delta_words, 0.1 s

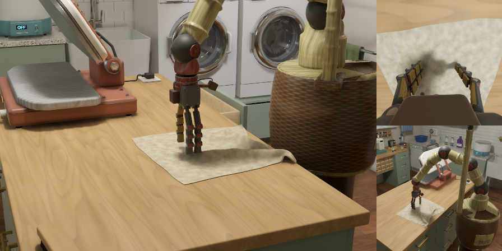R -2 570 1555, 1 100 0, -37 0 93, 90. Camera 1505, 0 32 95, 100 0 0

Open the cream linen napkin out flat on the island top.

R left 1 down 12 tipnear 1 tipleft 1 open 10
